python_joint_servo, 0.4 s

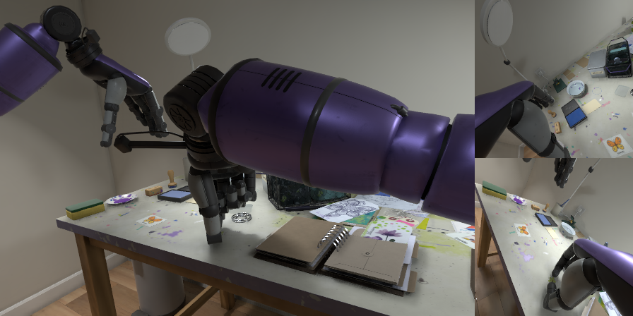R joints 58 2 -76 100 22 -83 55, 639 216 6, 4 2 -100, 86 50 4, 6, tips 29 58 196, 30 104 198, 11 76 117, -17 71 105, -37 70 95. L joints 37 52 -5 116 51 -98 23, 722 563 229, 0 0 -100, -100 0 0, 168, tips 26 18 216, 37 -182 218, 7 -183 219, -22 -184 213, -49 -181 180. Torso joints 405. Camera 166 -190 285, 81 57 -18, 56 -82 -10
right.servo_j([1.021, 0.038, -1.322, 1.743, 0.385, -1.455, 0.961])
right.gripper.move(0.006)
right.move_thumb(0.029, 0.058, 0.196)
right.move_index(0.030, 0.104, 0.198)
right.move_middle(0.011, 0.076, 0.117)
right.move_ring(-0.017, 0.071, 0.105)
right.move_little(-0.037, 0.070, 0.095)
left.servo_j([0.639, 0.905, -0.079, 2.032, 0.896, -1.712, 0.406])
left.gripper.move(0.168)
left.move_thumb(0.026, 0.018, 0.216)
left.move_index(0.037, -0.182, 0.218)
left.move_middle(0.007, -0.183, 0.219)
left.move_ring(-0.022, -0.184, 0.213)
left.move_little(-0.049, -0.181, 0.180)
torso.move(0.405)

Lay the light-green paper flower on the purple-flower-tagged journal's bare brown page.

right.servo_j([1.045, 0.041, -1.291, 1.767, 0.417, -1.493, 0.946])
right.gripper.move(0.000)
right.move_thumb(0.029, 0.061, 0.195)
right.move_index(0.031, 0.101, 0.197)
right.move_middle(0.011, 0.078, 0.112)
right.move_ring(-0.017, 0.073, 0.101)
right.move_little(-0.038, 0.072, 0.091)
